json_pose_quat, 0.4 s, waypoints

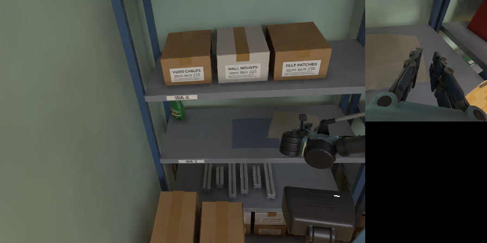R 277 519 87, 91 15 -39, 16 -99 -1, 24. Camera -683 70 958, 43 66 -62, 77 -62 -12
{"arm": {"position": [0.277, 0.519, 0.087], "rotation": [0.048, -0.831, -0.067, -0.550], "gripper": 0.024}}

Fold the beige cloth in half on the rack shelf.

{"arm": {"position": [0.319, 0.524, 0.049]}}
